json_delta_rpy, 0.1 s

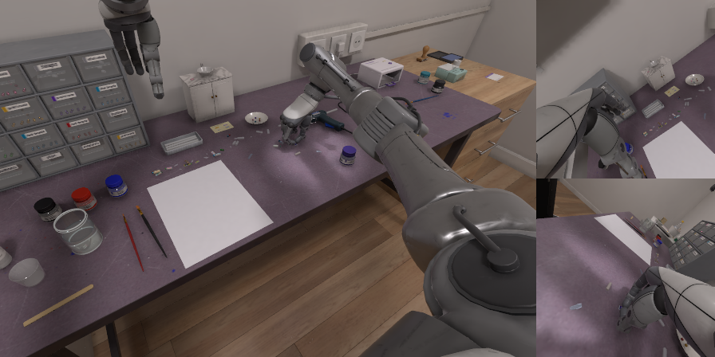R 695 -504 755, 6 0 -100, 0 100 0, 0, tips 18 44 123, 20 60 123, 7 48 70, -11 46 62. L 661 -134 1059, 0 0 -100, -100 0 0, 104, tips 9 10 133, 25 -112 135, 6 -113 135, -11 -113 131. Camera 127 -47 1269, 62 -39 -68, -53 -85 0

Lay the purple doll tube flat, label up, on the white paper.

{"right": {"position": {"x": 0.4, "y": 0.7, "z": 3.2}}}
